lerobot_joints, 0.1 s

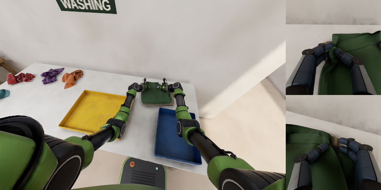R joints -3 35 53 57 -64 35, 820 -74 62, 78 23 -58, 33 -94 8, 28, tips 0 -23 143, 12 22 145, -12 22 144. L joints -7 27 66 48 -53 53, 801 80 58, 81 -3 -59, -9 -99 -8, 0, tips 0 6 144, 12 -9 146, -12 -9 146. Torso joints 571. Base. Head 8 52. Camera 110 10 789, 61 9 -79, 14 -99 0
{"right_j1.pos": -2.9, "right_j2.pos": 35.1, "right_j3.pos": 53.2, "right_j4.pos": 57.2, "right_j5.pos": -64.1, "right_j6.pos": 35.0, "right_grip.pos": 22, "right_thumb_x.pos": 0.0, "right_thumb_y.pos": -22.9, "right_thumb_z.pos": 142.7, "right_index_x.pos": 11.5, "right_index_y.pos": 22.2, "right_index_z.pos": 144.8, "right_middle_x.pos": -11.5, "right_middle_y.pos": 22.0, "right_middle_z.pos": 144.4, "left_j1.pos": -6.8, "left_j2.pos": 26.9, "left_j3.pos": 66.2, "left_j4.pos": 47.6, "left_j5.pos": -52.6, "left_j6.pos": 52.7, "left_grip.pos": 0, "left_thumb_x.pos": 0.0, "left_thumb_y.pos": 6.4, "left_thumb_z.pos": 143.7, "left_index_x.pos": 11.5, "left_index_y.pos": -9.0, "left_index_z.pos": 145.7, "left_middle_x.pos": -11.5, "left_middle_y.pos": -8.8, "left_middle_z.pos": 145.7, "t1.pos": 570.8, "forward.pos": 0.0, "left.pos": 0.0, "turn_left.pos": 0.0, "pan.pos": 8.0, "tilt.pos": 52.0}

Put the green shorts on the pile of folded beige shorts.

{"right_j1.pos": -2.9, "right_j2.pos": 35.1, "right_j3.pos": 53.2, "right_j4.pos": 57.2, "right_j5.pos": -64.0, "right_j6.pos": 35.0, "right_grip.pos": 22, "right_thumb_x.pos": 0.0, "right_thumb_y.pos": -24.3, "right_thumb_z.pos": 144.4, "right_index_x.pos": 11.5, "right_index_y.pos": 20.8, "right_index_z.pos": 146.1, "right_middle_x.pos": -11.5, "right_middle_y.pos": 20.7, "right_middle_z.pos": 146.0, "left_j1.pos": -6.8, "left_j2.pos": 26.9, "left_j3.pos": 66.1, "left_j4.pos": 47.7, "left_j5.pos": -52.5, "left_j6.pos": 52.6, "left_grip.pos": 0, "left_thumb_x.pos": 0.0, "left_thumb_y.pos": -5.8, "left_thumb_z.pos": 137.6, "left_index_x.pos": 11.5, "left_index_y.pos": 0.5, "left_index_z.pos": 141.4, "left_middle_x.pos": -11.5, "left_middle_y.pos": 0.7, "left_middle_z.pos": 141.5, "t1.pos": 570.7, "forward.pos": 0.2, "left.pos": -0.1, "turn_left.pos": 0.0, "pan.pos": 8.0, "tilt.pos": 52.0}
